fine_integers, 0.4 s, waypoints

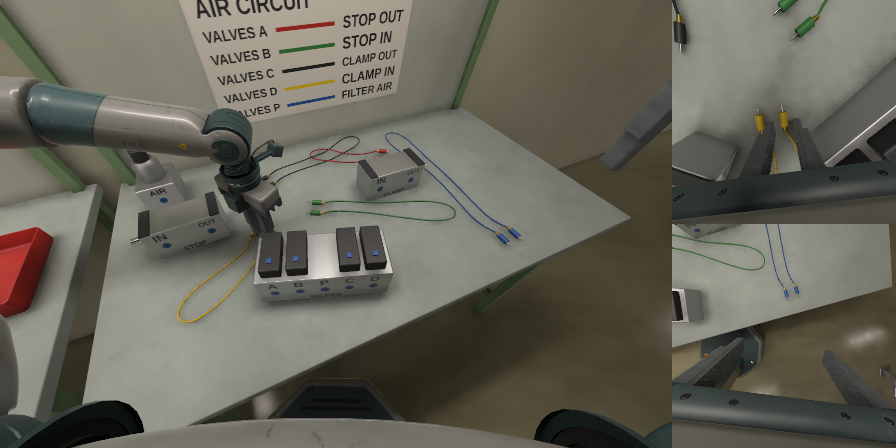R 404 -421 1125, 0 0 -100, 0 -100 0, 128. L 494 181 834, 0 0 -100, -52 -85 0, 29. Base. Camera 131 0 1319, 63 1 -77, 2 -100 0
40371,-42077,112460,-31400,5,34,12800,49365,18052,83382,30236,-8474,-27,2946,0,0,0

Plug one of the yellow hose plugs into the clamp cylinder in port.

40338,-42053,112455,-31406,4,21,12800,49236,17944,81578,30316,-8281,-28,2946,0,1,0
